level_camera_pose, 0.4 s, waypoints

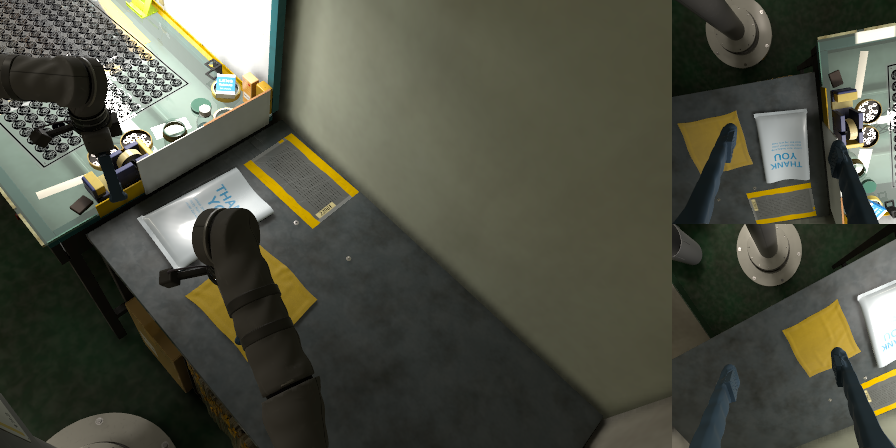R -61 904 371, 0 100 0, -44 0 90, 120. L -342 926 663, 0 100 0, -42 0 91, 120. Camera 1272, 12 84 52, 99 -15 0
R485726343500600500456500590120 L414731416500600500458500591120

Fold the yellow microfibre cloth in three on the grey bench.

R488748346500600500488500599084 L429749406498600506499494600086
